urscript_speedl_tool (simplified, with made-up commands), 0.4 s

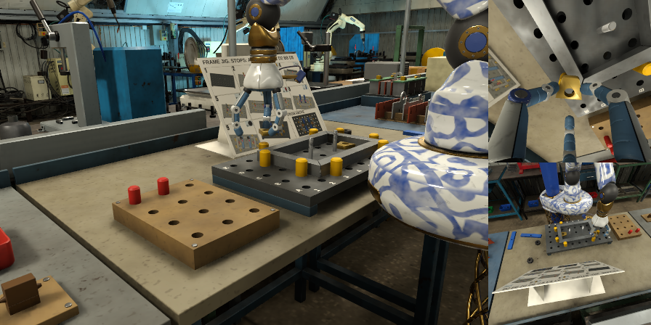R 42 187 879, 0 100 0, -25 0 -97, 58, tips 0 -27 147, 21 14 146, -50 29 147. Base. Camera 298, -1 29 96, 100 2 0

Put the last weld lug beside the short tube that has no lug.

speedl(in_tool([0.048, 0.025, -0.003, -0.01, 0.01, -0.54]), a=5)
rq_move(179)
set_thumb([0.000, 0.000, 0.000])
set_index([0.000, 0.000, 0.000])
set_middle([0.000, 0.000, 0.000])
set_base([0.000, 0.000, 0.000])
